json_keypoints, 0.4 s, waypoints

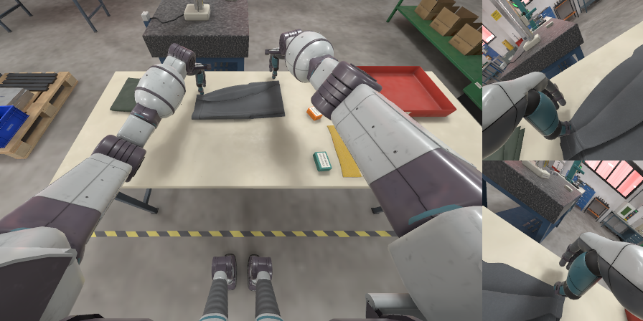R 1071 -187 46, 5 0 -100, 100 5 5, 40, tips 21 28 153, 30 88 154, 5 89 154. L 942 215 40, 0 0 -100, -100 -4 0, 41, tips 21 -27 153, 30 -88 154, 6 -89 154. Base. Head 0 62. Camera 176 0 632, 47 0 -88, 0 -100 0
{"right": {"points": [1064.9, -186.3, 165.6, 1041.1, -188.4, 44.2, 1101.4, -185.3, 47.4], "thumb": [21.3, 27.6, 153.1], "index": [29.7, 88.0, 154.4], "middle": [5.4, 88.8, 154.2]}, "left": {"points": [941.7, 215.3, 160.1, 911.3, 213.4, 40.1, 972.2, 216.0, 40.1], "thumb": [21.2, -27.2, 152.9], "index": [29.8, -88.5, 154.3], "middle": [5.9, -88.6, 154.2]}, "base": [0.0, 0.0, 0.000], "head": [0.001, 1.083]}

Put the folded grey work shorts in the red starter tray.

{"right": {"points": [1055.5, -186.8, 165.5, 1031.6, -189.0, 44.1, 1092.1, -185.9, 47.3], "thumb": [21.2, 27.8, 152.9], "index": [29.8, 88.9, 154.0], "middle": [6.0, 89.5, 154.0]}, "left": {"points": [932.3, 215.4, 159.9, 901.8, 213.5, 39.9, 962.8, 216.1, 39.9], "thumb": [21.6, -26.4, 152.8], "index": [30.0, -88.8, 154.3], "middle": [6.1, -88.9, 154.7]}, "base": [7.8, 0.0, 0.000], "head": [-0.001, 1.082]}
